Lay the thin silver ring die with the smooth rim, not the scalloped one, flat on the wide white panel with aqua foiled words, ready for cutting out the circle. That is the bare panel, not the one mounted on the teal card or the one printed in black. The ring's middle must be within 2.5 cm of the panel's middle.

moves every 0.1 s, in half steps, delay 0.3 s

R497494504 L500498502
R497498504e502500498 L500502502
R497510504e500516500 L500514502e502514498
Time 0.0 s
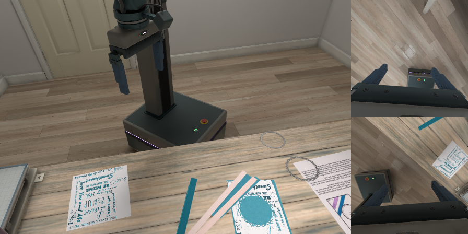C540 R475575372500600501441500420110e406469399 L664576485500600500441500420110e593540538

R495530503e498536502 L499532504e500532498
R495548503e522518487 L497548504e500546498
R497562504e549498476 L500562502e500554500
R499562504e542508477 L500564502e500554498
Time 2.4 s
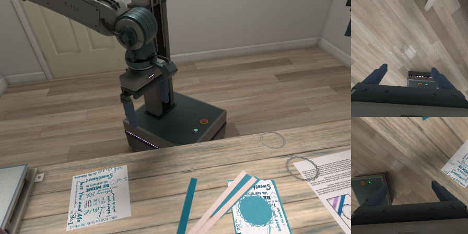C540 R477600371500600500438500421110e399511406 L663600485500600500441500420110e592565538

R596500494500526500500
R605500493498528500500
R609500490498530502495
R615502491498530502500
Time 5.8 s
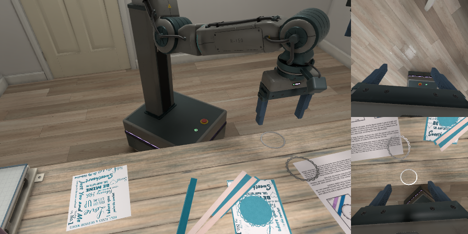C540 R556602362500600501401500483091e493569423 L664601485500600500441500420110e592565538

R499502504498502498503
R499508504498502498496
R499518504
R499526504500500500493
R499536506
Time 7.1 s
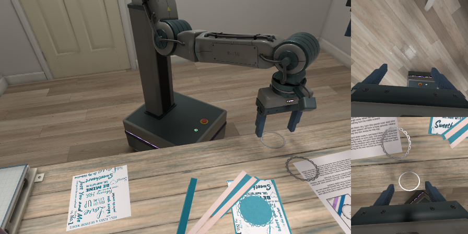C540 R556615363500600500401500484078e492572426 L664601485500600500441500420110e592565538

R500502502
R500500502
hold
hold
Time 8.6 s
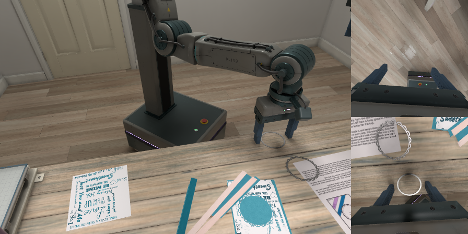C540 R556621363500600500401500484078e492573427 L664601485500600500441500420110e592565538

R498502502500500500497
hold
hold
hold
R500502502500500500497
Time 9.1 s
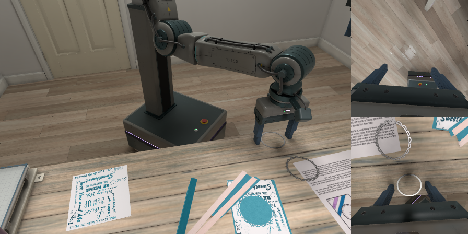C540 R556621363500600500401500483077e492573427 L664601485500600500441500420110e592565538

hold
R500502502500500500497
hold
R498502502500500500497
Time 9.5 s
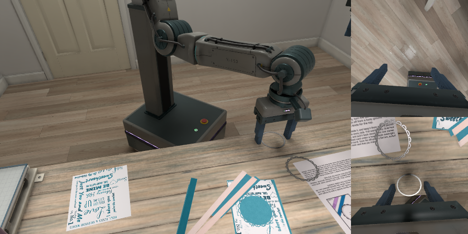C540 R556621363500600500401500484071e492573427 L664601485500600500441500420110e592565538

hold
R498502502500500500497
hold
R500502502500500500497
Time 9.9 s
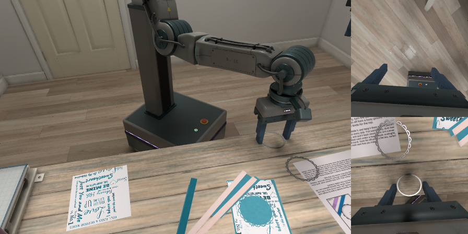C540 R556621363500600500401500484065e492573427 L664601485500600500441500420110e592565538

hold
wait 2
R500500502
R500498502
R500492502
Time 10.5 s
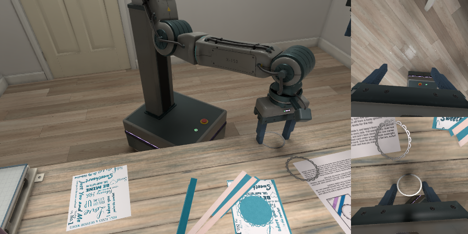C540 R556621363500600500401500484063e492573427 L664601485500600500441500420110e592565538

R500488500
R498480500
R496474497
R492472497
R491470492
R487472492
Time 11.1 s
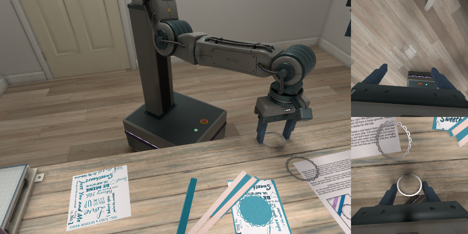C540 R556620363500600500401500483063e492573427 L664601485500600500441500420110e592565538

R485474491
R487480492
R491484494
R494490497
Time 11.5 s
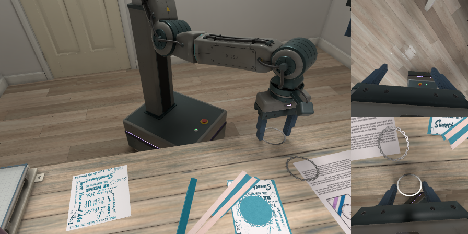C540 R555616362500600500401500484063e491572425 L664601485500600500441500420110e592565538

hold
hold
hold
R494496501
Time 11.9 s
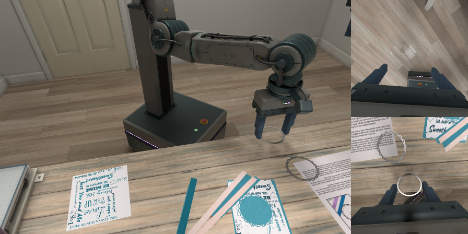C540 R553614361500600500401500484063e490572424 L664601485500600500441500420110e592565538

R490496498
R480494497
R473492493
R463492490
R455490489
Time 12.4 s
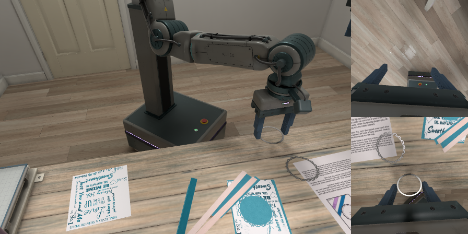C540 R552613360500600500401500484063e489572424 L664601485500600500441500420110e592565538

R448490485
R440488482
R432490481
R425488477
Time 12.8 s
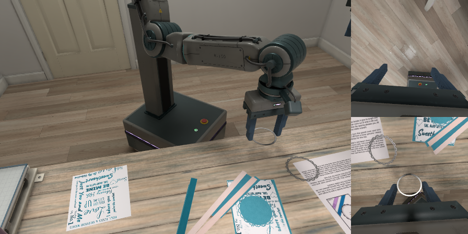C540 R546612358500600500401500484063e485572422 L664601485500600500441500420110e592565538

R419488474
R413488473
R409488473
R403490472
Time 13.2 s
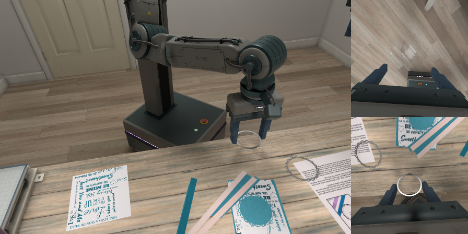C540 R535611355500600500401500483063e475572420 L664601485500600500441500420110e592565538

R401490471
R400492469
R398494469
R396494468
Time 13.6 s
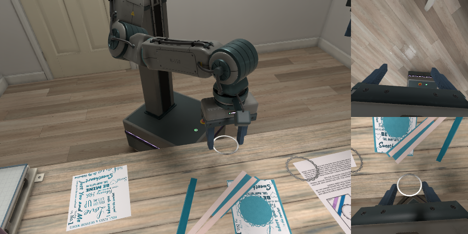C540 R520610350500600500401500483063e461570416 L664601485500600500441500420110e592565538

R394496468
R394498468
R394502468
R396504468
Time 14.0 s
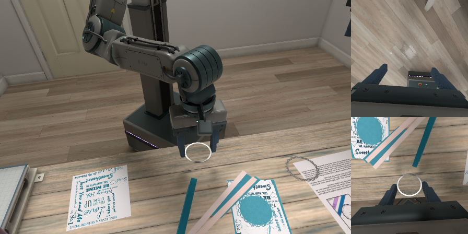C540 R503609344500600500401500483063e445565412 L664601485500600500441500420110e592565538

R398506469500500500497
R400506467
R402508469
R406508470
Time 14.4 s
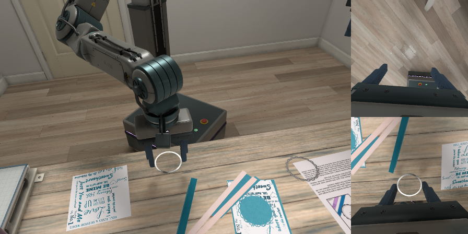C540 R486611338500600500401500483063e431557410 L664601485500600500441500420110e592565538

R411510475
R417510476
R425510477
R429510478
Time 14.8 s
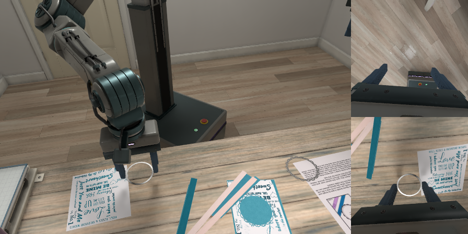C540 R470613333500600501401501483062e421550409 L664601485500600500441500420110e592565538

R436510481
R444510485
R453508488
R463506492
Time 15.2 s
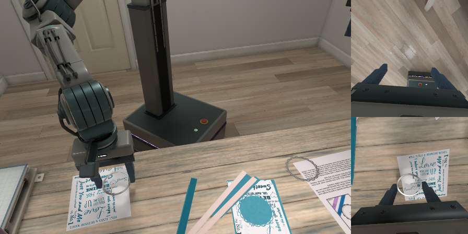C540 R457615329501600501401501483062e416545408 L664601485500600500441500420110e592565538

R472502495
R482500497
hold
R494498501
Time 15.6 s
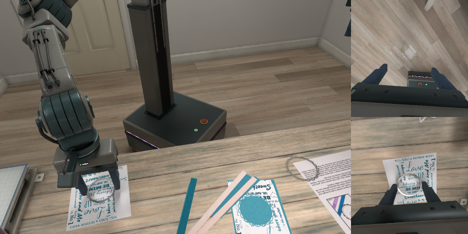C540 R449617326500600501401501483062e415543408 L664601485500600500441500420110e592565538

hold
hold
hold
hold
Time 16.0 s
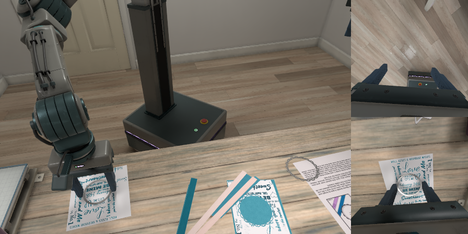C540 R448617326500600501401501483062e414543408 L664601485500600500441500420110e592565538

hold
R502494502
R501494504
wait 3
R500498502
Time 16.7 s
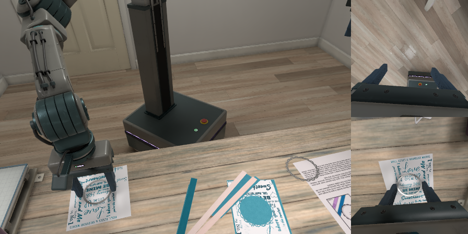C540 R448617326500600501401500483062e414543408 L664601485500600500441500420110e592565538

hold
R499502504
R499504504
R499506504
R501508504
R501508504
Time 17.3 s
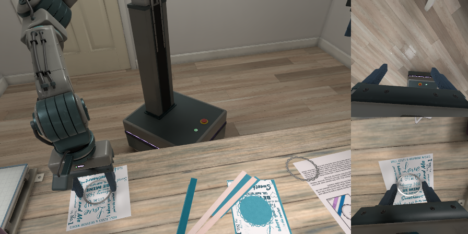C540 R448618326500600501401500483062e414543408 L664601485500600500441500420110e592565538

R501508504
R500506502
hold
hold
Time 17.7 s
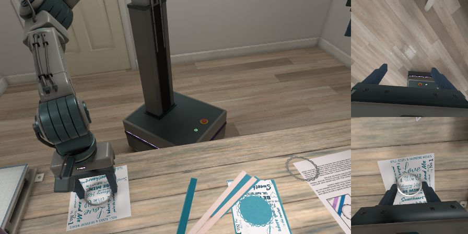C540 R448619326500600501401501483062e415544408 L664601485500600500441500420110e592565538

hold
hold
R499496504498500500517
hold
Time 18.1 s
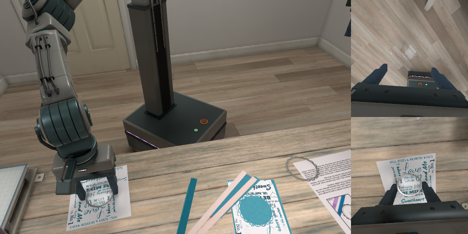C540 R448621326500600501401500484062e416545408 L664601485500600500441500420110e592565538

hold
hold
hold
hold
R500494502
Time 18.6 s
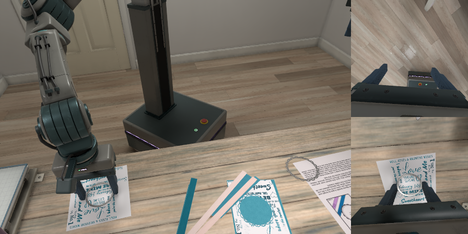C540 R448621326500600500401500483070e415545409 L664601485500600500441500420110e592565538

R500488502
R499480504500500500504
R497468504
R499458506500500500504
R501448508
